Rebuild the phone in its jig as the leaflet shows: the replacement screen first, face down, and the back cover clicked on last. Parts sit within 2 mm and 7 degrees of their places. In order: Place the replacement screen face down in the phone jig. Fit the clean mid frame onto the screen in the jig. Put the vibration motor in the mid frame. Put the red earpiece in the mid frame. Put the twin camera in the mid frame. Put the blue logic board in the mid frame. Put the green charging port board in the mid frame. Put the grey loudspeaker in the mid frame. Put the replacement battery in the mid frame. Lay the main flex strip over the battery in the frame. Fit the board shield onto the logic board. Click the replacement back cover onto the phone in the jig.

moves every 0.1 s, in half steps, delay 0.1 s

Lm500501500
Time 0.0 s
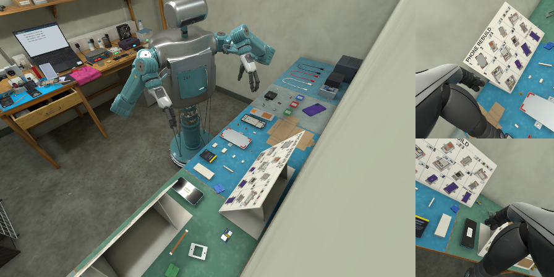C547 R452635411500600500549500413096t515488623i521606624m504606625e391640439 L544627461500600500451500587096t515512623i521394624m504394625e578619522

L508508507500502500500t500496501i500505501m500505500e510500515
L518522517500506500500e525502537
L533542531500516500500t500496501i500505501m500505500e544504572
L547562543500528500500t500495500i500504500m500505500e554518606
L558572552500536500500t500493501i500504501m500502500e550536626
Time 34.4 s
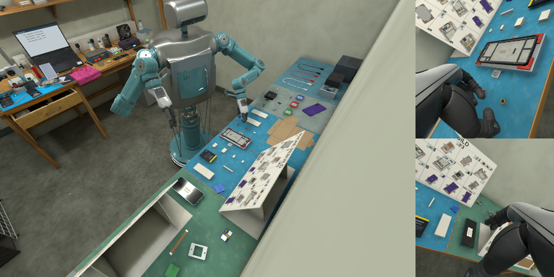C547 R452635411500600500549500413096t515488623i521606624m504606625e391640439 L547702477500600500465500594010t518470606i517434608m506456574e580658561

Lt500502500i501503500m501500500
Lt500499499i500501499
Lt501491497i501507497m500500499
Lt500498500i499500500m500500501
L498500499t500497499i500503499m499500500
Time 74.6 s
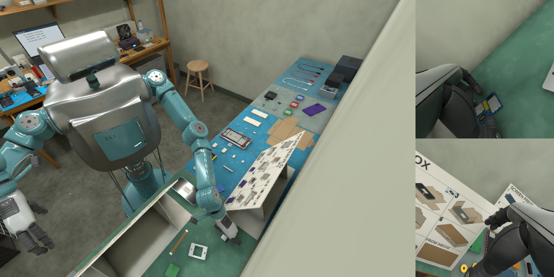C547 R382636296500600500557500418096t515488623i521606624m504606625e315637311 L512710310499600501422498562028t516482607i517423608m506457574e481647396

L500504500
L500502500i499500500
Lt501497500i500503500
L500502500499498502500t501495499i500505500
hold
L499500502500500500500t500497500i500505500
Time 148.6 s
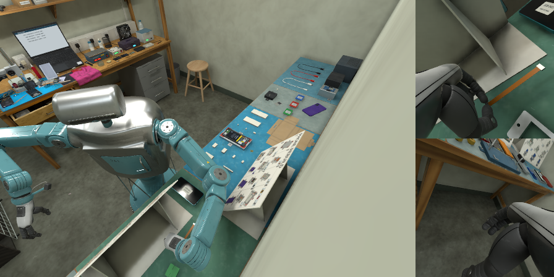C547 R312708324501600506501506400075t515502624i521591625m504592625e257645392 L468701299502600499589497455000t518465606i519444608m506456563e505666351

R499460481496500500500e506470494 L557484573500464500500
R498458480 L546486584500464500500e568472614
R498460480497500501500 L541488589502470501500e557458616
R498460480497498501500 L539488588502474501500
R499460481496500500500 L537492584502478501500
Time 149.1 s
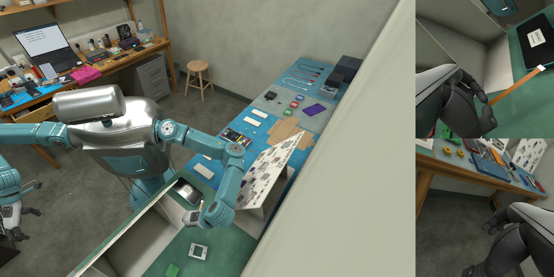C547 R312697318500600503501503400075t515502624i521591625m504592625e258635391 L482697319503600499599497486000t518465606i519444608m506456563e523660379

R498460480496500500500 L535494576502482501500
R498462483497500501500 L529496561502488501500
R499468486497500501500 L521496544499492502500
R501482491 L510498522
hold
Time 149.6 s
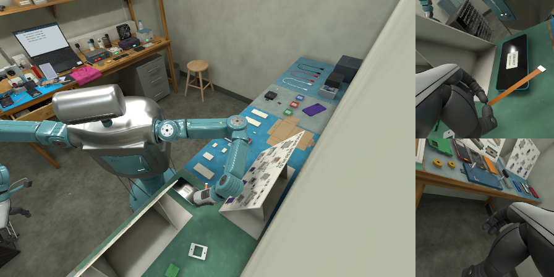C547 R312687314500600500502500400075t515502624i521591625m504592625e260628390 L490696338502600500600498501000t518465606i519444608m506456563e528645403

hold
hold
hold
B495504504
B486510512
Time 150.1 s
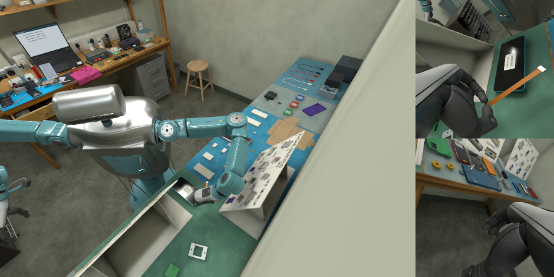C547 R312686313500600500502500400075t515502624i521591625m504592625e260627390 L491696339502600500600498501000t518465606i519444608m506456563e527644404

R502496504 L502500504500500500500 B475516520
B466522528
B459527534
L502500501 B454531538
B450533541
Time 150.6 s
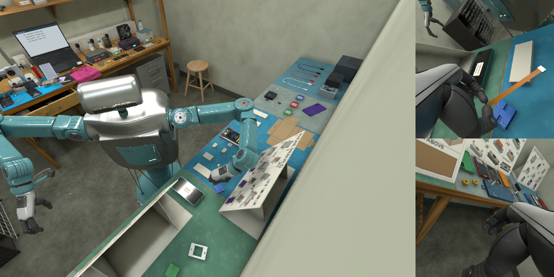C547 R335686324500600500512500401075t515502624i521591625m504592625e274628394 L511696367502600500599498511000t518465606i519444608m506456563e539644431

Lt501497499i500504497m500499500 B447534543
B447534542
B450533540
B455530537
B462525533
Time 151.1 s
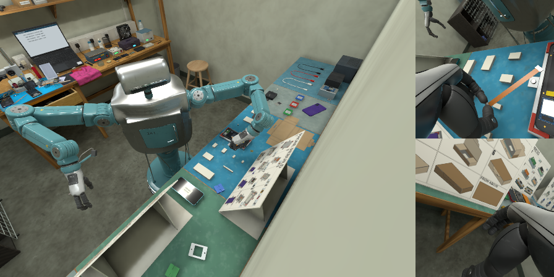C547 R371686346500600500528500404075t515502624i521591625m504592625e299627405 L537695417502600500596498527001t518466607i519444607m506455563e554644485

B469520526
L499500497 B478515519
B487509511
hold
hold
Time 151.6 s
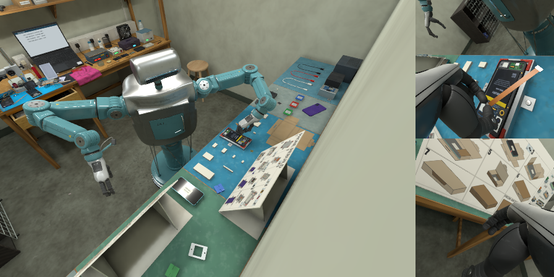C547 R386686358500600500535500406075t515502624i521591625m504592625e312627413 L546696442502600500594498534001t519466607i519444607m506455563e559644515

hold
hold
Lt500495498
hold
hold
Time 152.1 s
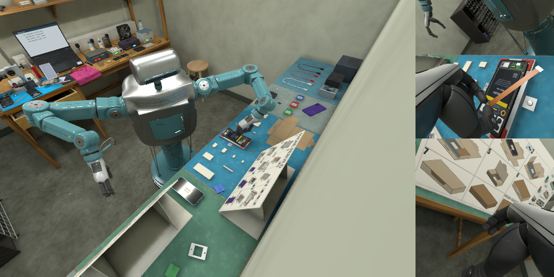C547 R386686358500600500535500406075t515502624i521591625m504592625e311628413 L546695441502600501594498534001t518466607i519444607m506455563e559644515

L498506496503482502500
L495514493507462504500
L494518490509452505500
L494518490510450506500
L495518493509450508500
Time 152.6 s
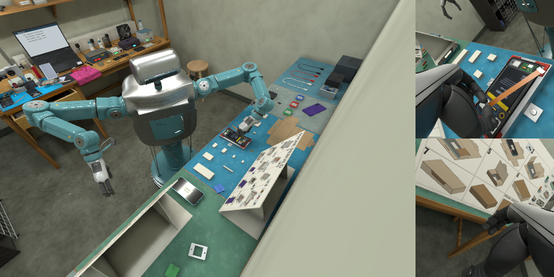C547 R386686358500600500535500406075t515502624i521591625m504592625e311628413 L545698440498600506581498558001t518466607i519444607m506455563e558642517

L497520494506454506500
L499522495502472504500
L499522497
L501514498
L500506500500500500500
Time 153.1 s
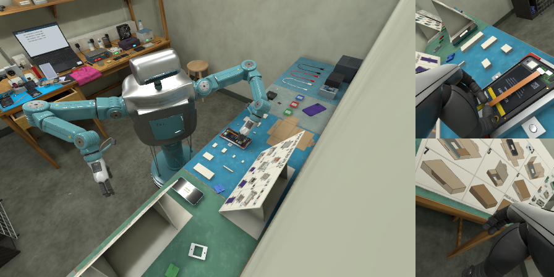C547 R386686358500600500535500406075t515502624i521591625m504592625e311628413 L544704439492599509563498578001t518466607i519444607m506455563e557640519

hold
Lt501495496i501503499
hold
L500502500500496500500
L500504500500494500500
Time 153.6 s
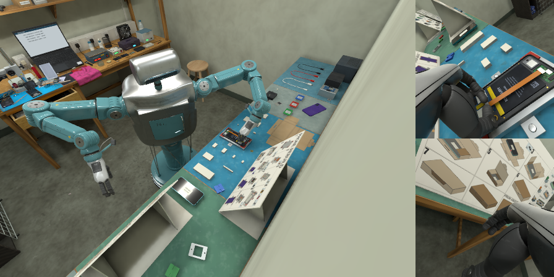C547 R386686358500600500535500406075t515502624i521591625m504592625e311628413 L544704438492599509563498578001t519465606i519444608m506455563e557640519

L498504499500494500500
L498502499500498500500
hold
Lt500496499
L502500501
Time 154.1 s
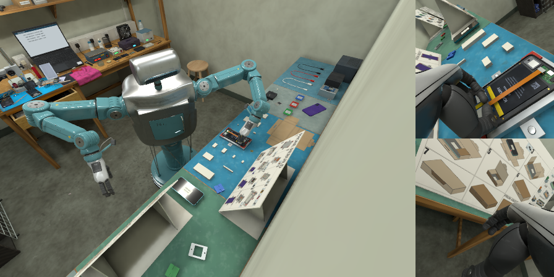C547 R386686358500600500535500406075t515502624i521591625m504592625e311628413 L544705438492599509560498580001t519465605i519443608m506455563e556639520

L503502502500498500500
L506502501500496500500
L504502500
hold
hold
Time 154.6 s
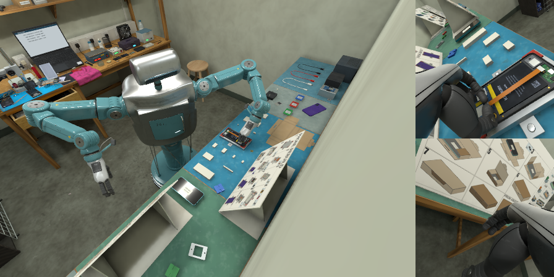C547 R386686358500600500535500406075t515502624i521591625m504592625e311628413 L545705439492599509559498581001t518465606i519443608m506455563e556639520

L498500499
L497500501500502500500
hold
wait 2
Lt500498499i500502499
Lt499500500i500501500
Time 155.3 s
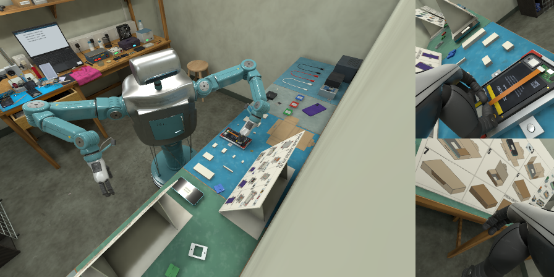C547 R386686358500600500535500406075t515502624i521591625m504592625e311628413 L544705439492599509560498580001t518465606i519443608m506455563e556639520

Lt500501500i500499500
Lt500502500i500498500
Lt500503500i500497500
Li499495499m500501505
Lm500501506
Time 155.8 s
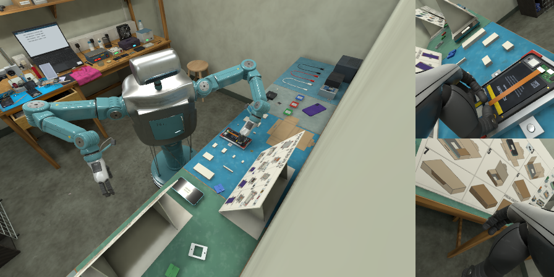C547 R386686358500600500535500406075t515502624i521591625m504592625e311628413 L544705439492599509560498580003t518466606i519441608m506455563e556639520

Li499498500m500500506
L494498503498500499500m500500506
L485494510498502496500m500501505
L477492519495504493500m500501504
L469496526493506492500m500500502
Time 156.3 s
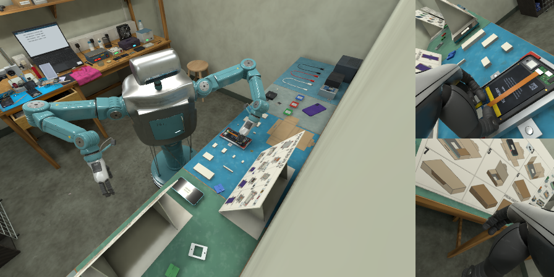C547 R386686358500600500535500406075t515502624i521591625m504592625e311628413 L543705440493599508560498580006t518468606i518438608m506456572e556638521

L464498530492506491500
L467500529493506492500
L475500523494504494500
L488500509
L497500501500500500500
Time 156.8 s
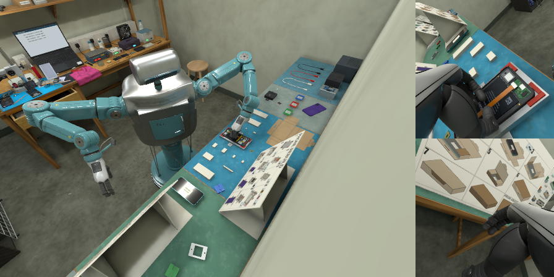C547 R386686358500600500535500406075t515502624i521591625m504592625e311628413 L535704446501600502564498577006t518468606i518438608m506456574e550630528

hold
hold
Lt500495500i501506499
hold
Li501505500
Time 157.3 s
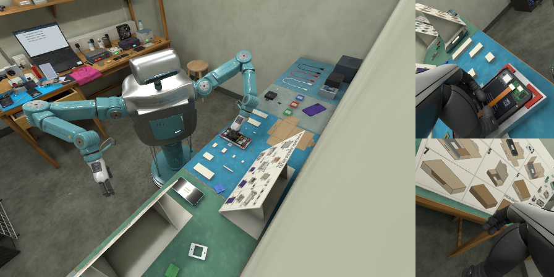C547 R386686358500600500535500406075t515502624i521591625m504592625e311628413 L535704446501600502564498577002t518466606i518441608m506456574e550630528

Li500505500
Li500505500
Lt499499500i500505500
Lt499498500
Lt499496500
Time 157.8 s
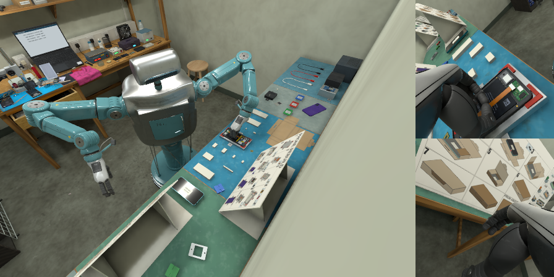C547 R386686358500600500535500406075t515502624i521591625m504592625e311628413 L535704446501600502564498577000t518462606i519448608m506456574e550630528

L500504500t500496500
L500510500t500496500
L499512502t501499499i501503498
Lt501497497i501505497m500500497
L501500503t501498498i501503498m500500498
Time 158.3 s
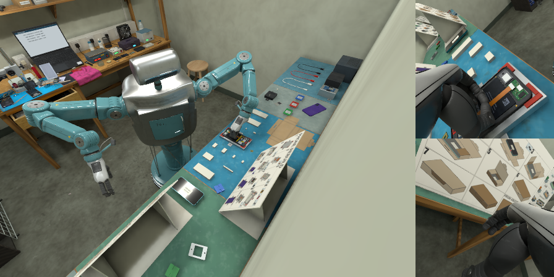C547 R386686358500600500535500406075t515502624i521591625m504592625e311628413 L535705446501600501563498577000t517460606i519449607m506456574e550630528

L502490501t500503500i499496500m500500499
L506476501t500508501i498489501m500500502
L512464503497500501500t500511502i498487500
L518462501496500502500i499491500
L521470503t500504500
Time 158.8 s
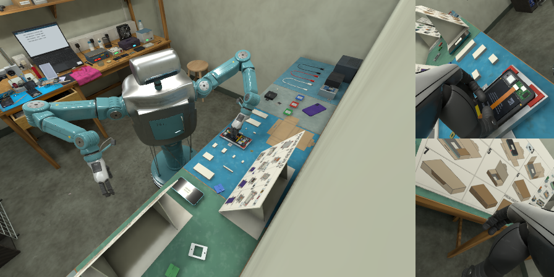C547 R386686358500600500535500406075t515502624i521591625m504592625e311628413 L537700447501600501563499577007t517469607i518438607m506456574e548629530

L517482503
hold
hold
hold
B500503502
B497511508
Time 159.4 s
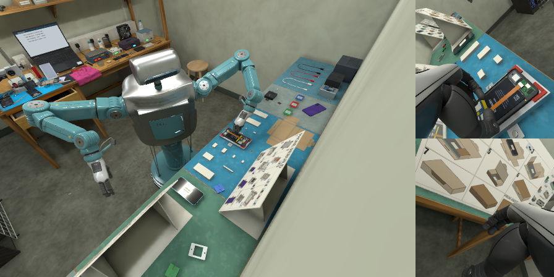C547 R386686358500600500535500406075t515502624i521591625m504592625e311628413 L539696447500600500564500577010t517471607i518436607m506456574e547629531

B492523517
L505502503499500502500 B488534526
B485544533
L502500501 B482551538
B481556541
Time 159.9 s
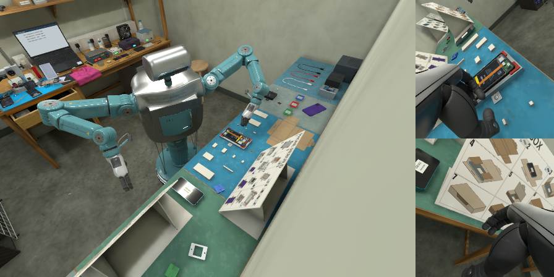C547 R408686365500600500542500409075t515502624i521591625m504592625e330628414 L555696466500600500557500582010t517471607i518436607m506456574e556629551

B480558543
B480557542
B481553540
B483548536
B486540531
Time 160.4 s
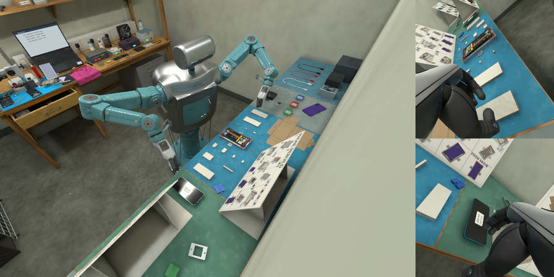C547 R455686388500600500556500417075t515502624i521591625m504592625e370627423 L583696511500600500543500590010t517471607i518436607m506456574e570629594

B489531523
B493520515
B497508506
hold
hold
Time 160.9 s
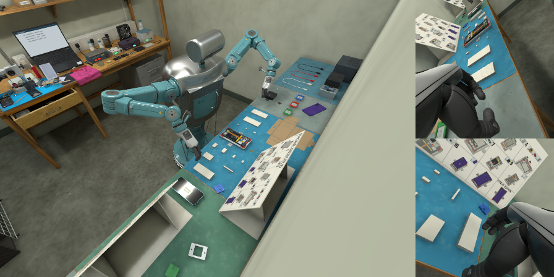C547 R475686401500600500562500422075t515502624i521591625m504592625e388627430 L593697534499600499536501593010t517471607i518436607m506456574e574629616

hold
hold
hold
hold
L518500501500492500500t500495500i500504501
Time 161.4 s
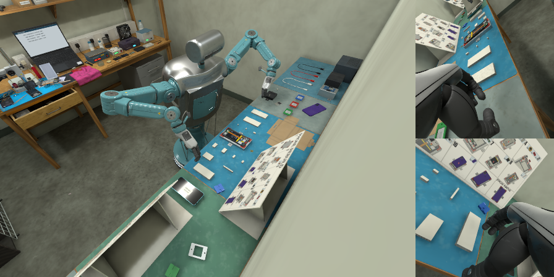C547 R475686400500600500562500422075t515502624i521591625m504592625e387628430 L593696533500600500536500593010t517471607i518436607m506456574e574629616

L537500500500480500500
L554502499500466500500i500505500
L565502499501454498500t500498500i500504500
L570502499501450498500
L571504497501448498500t500498500
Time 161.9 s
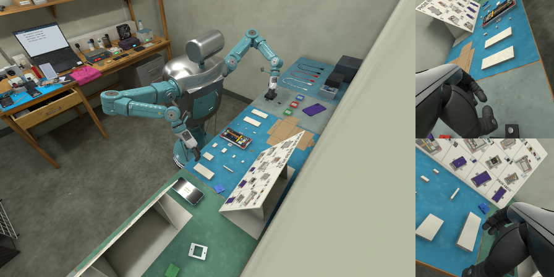C547 R475686400500600500562500422075t515502624i521591625m504592625e387628430 L606697533500600500509500600002t517466607i518441608m506456574e575628615

L571508497501448498500t501500499i501503499
L570510499500448500500t501495497i502507496m500500498
L567518500500448500500t500501499i500501499m500500501
L563526499501452498500t499500501i499497501m500500501
L547530499501466498500i499496502
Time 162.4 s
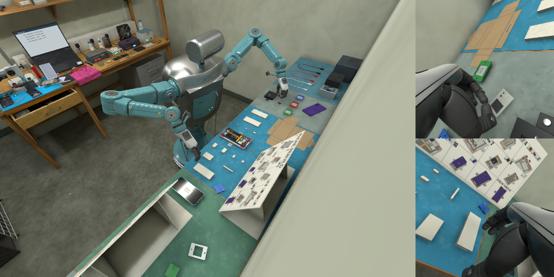C547 R475686401500600500562500422075t515502624i521591625m504592625e387628430 L624700533499600501462498592000t518463605i519445606m506456574e579624610

L531530499501484498500t500500501
L516518500501494498500
hold
L500500500500500500500
hold
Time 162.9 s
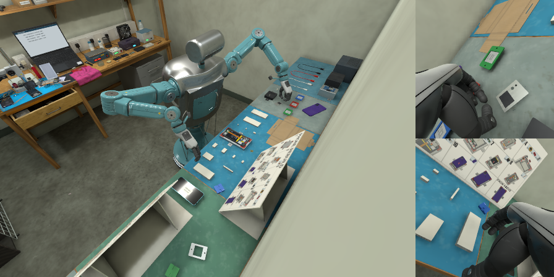C547 R475686400500600500562500422075t515502624i521591625m504592625e387628430 L630705533499600502451498587000t518464606i519443608m507456574e583624606

hold
L499516497
L500530496
L500532496
L499522497
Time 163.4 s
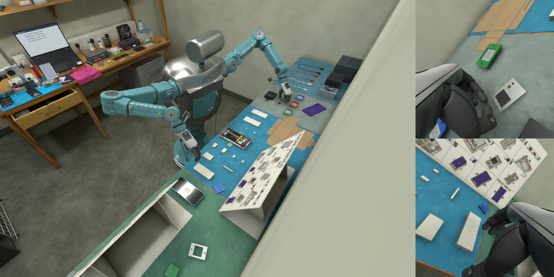C547 R475686400500600500562500422075t515502624i521591625m504592625e387628430 L630709532499600502451498587000t518464606i519443608m507456574e584626606

L492510493
L489504487
L488502484e505492491
L487502483
L487502483
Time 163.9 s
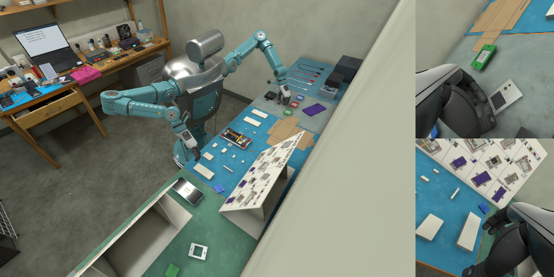C547 R475686401500600500562500422075t515502624i521591625m504592625e387627430 L628711529499600502451498587000t518464606i519443607m507456574e586626604

L487502483
L488502484i499499501
L489500487t500503500i499496501
L492494491t500508501i498489501
L493486496t499513501i497482500
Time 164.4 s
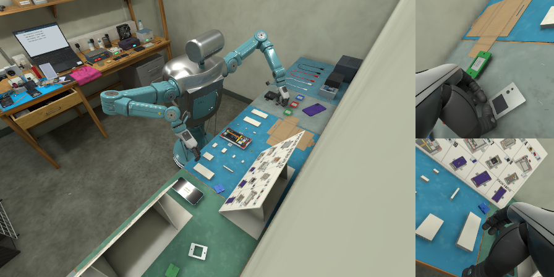C547 R475686401500600500562500422075t515502624i521591625m504592625e387627430 L625711525499600502451498587002t518465606i518441608m507456574e587627603

L486478496t499514501i498482499
L475476495t498511500i499490499
L471482495i500497500
L475486495t499503499i500501500
L486492496
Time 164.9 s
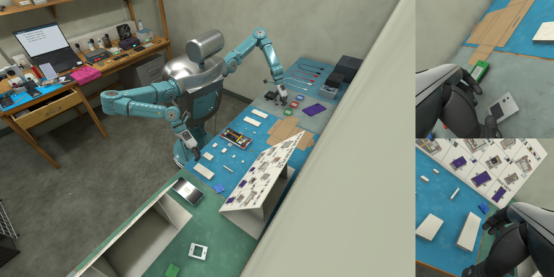C547 R475686400500600500562500422075t515502624i521591625m504592625e387627430 L619706524499600502451498587027t516482607i516423608m507456574e585623603

hold
hold
L490506501500506500500t501499500i500502500
L481512501498512499500t500498500
L483520502500514500500t500499500
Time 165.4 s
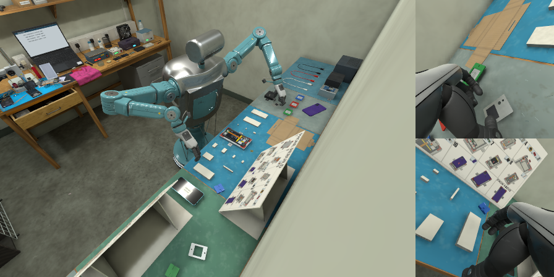C547 R475686400500600500562500422075t515502624i521591625m504592625e387627430 L617706524499600502454498589027t516482606i516424607m507456574e584622603

L487526502499512502500t500498500i500502500
L495524501t501500500i500501500
L497514501500502500500
L500506500i500499500
hold
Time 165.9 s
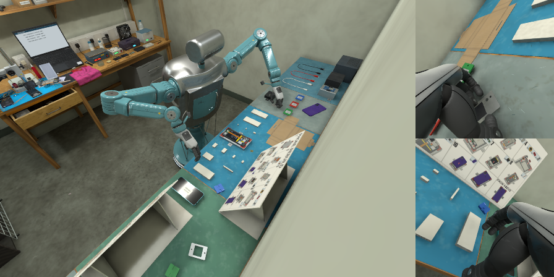C547 R475686401500600500562500422075t515502624i521591625m504592625e387627430 L615711524499600501460499592025t517481606i516426607m507456574e585624603

L500502500
Lt500498500i500502501
Lt500495500i500504501
Lt500496500i500505501
Lt500497500i501505500
Lt500497500i500505500
Li501505500
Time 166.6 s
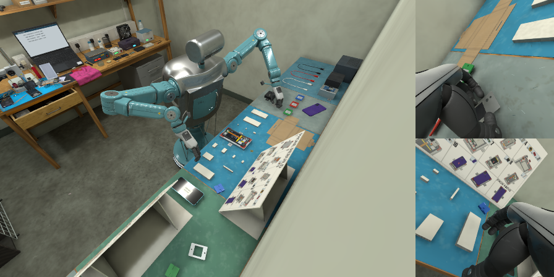C547 R475686400500600500562500422075t515502624i521591625m504592625e387627430 L615711524499600501460499592019t517477607i517431608m507456574e585624603

Lt500502500i500501500
Lt500500499i500502499m500500499
Lt500498499i500503499m500500497
hold
Lt501496499i501503499m500500497
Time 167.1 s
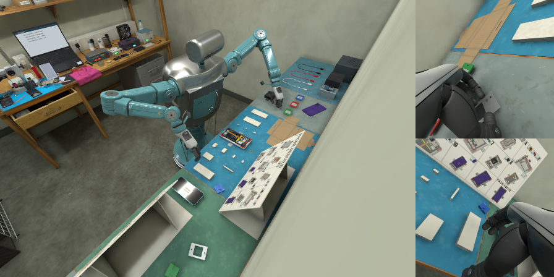C547 R475686400500600500562500422075t515502624i521591625m504592625e387627430 L615711524499600501460499592017t517477606i517433607m507456573e585624603

Lm500500497
Lm500500497
Li500504499m500500497
L500494500
L500486500
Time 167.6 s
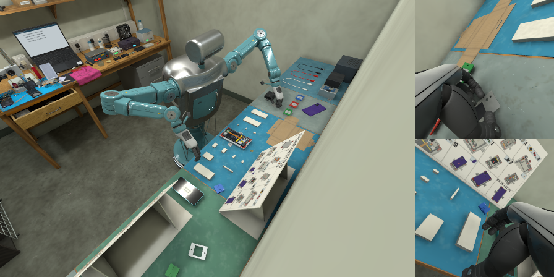C547 R475686401500600500562500422075t515502624i521591625m504592625e387627430 L615711524499600501460498592016t517475607i517433607m507456568e585624603

L500472500
L500460500
L500454500
L500458500
L500474500
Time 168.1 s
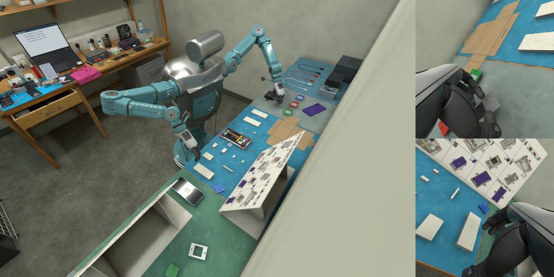C547 R475686400500600500562500422075t515502624i521591625m504592625e387627430 L615702524499600501460499592016t517475607i517432608m507456567e582619604

hold
L500500500
hold
hold
Le500518512
Le501538522
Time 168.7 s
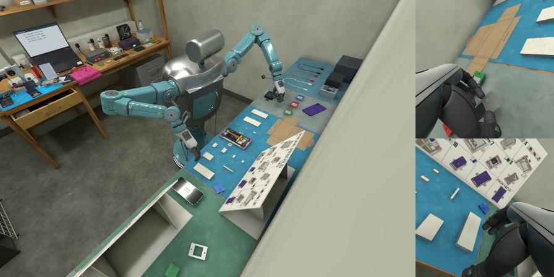C547 R475686400500600500562500422075t515502624i521591625m504592625e387627430 L614700524499600501460498592016t517475606i517432608m507456567e581618605

Le502548524
Le501548522
Lt499498499e502544517
L500500500e502540513
Le502540513
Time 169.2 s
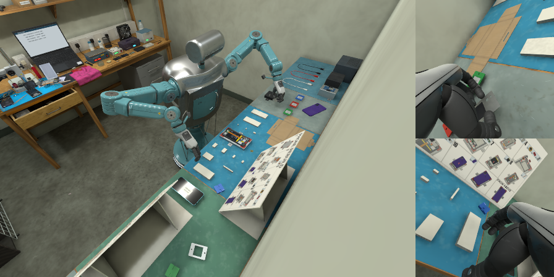C547 R475686400500600500562500422075t515502624i521591625m504592625e387628430 L614700524499600501460499592016t517475607i517432608m507456567e581629610

Le501538510
Le501534505
Le500534507
Le500534507
Le501528503
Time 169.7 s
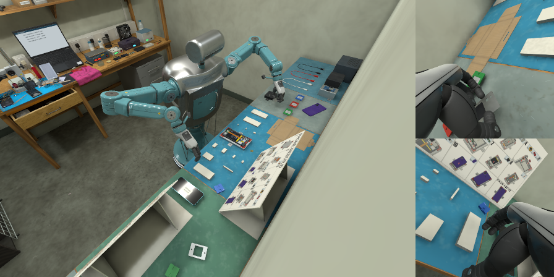C547 R475686400500600500562500422075t515502624i521591625m504592625e387628430 L614700524499600501460499592016t517475607i517432608m507456567e581639613

Le501528503
Le501530503
Le500528504
Le501526498
Le501524498
